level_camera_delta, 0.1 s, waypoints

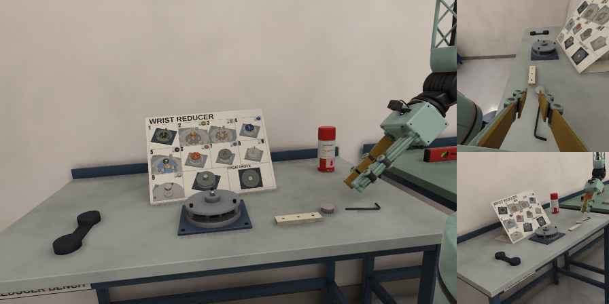R 327 274 691, -73 67 -14, -3 17 98, 35. Base. Camera 367, -2 25 97, 100 6 0

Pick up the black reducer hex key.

R561526504517512510500 B500500500
